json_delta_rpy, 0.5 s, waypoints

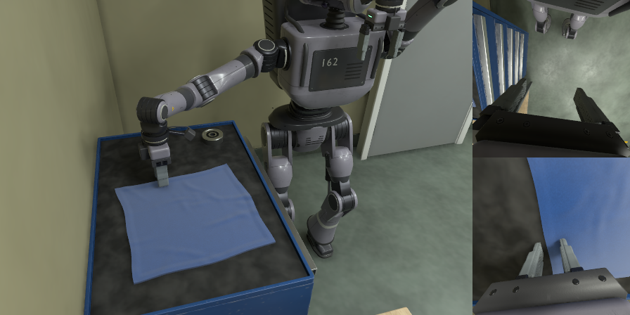R 426 -666 981, 0 -1 -100, 99 10 -1, 35. L 341 -7 1242, 0 0 -100, 0 100 0, 94. Camera 1252 -670 1620, -79 21 -58, 25 97 0

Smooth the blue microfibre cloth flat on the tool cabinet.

{"right": {"position": {"x": 0.0, "y": 0.0, "z": -8.0}}, "left": {"position": {"x": -0.1, "y": -0.1, "z": 0.1}}}
